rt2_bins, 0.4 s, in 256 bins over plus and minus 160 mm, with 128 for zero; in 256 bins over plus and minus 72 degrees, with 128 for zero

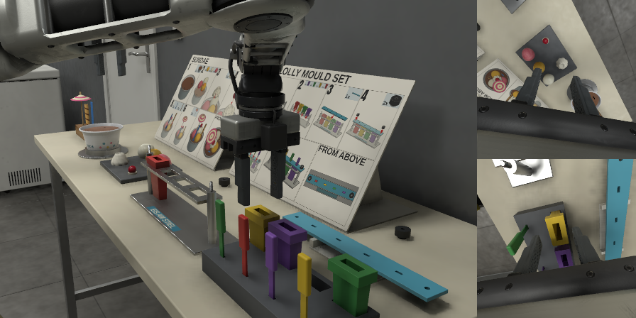R 422 -208 120, 0 0 -100, 100 -4 0, 49. L 400 362 261, 1 0 -100, -62 78 -1, 46. Base. Camera 12 -776 374, 53 80 -27, 84 -55 -1

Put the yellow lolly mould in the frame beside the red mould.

0 129 127 116 128 128 128 142 128 128 128 128 128 128 148 128 128 128
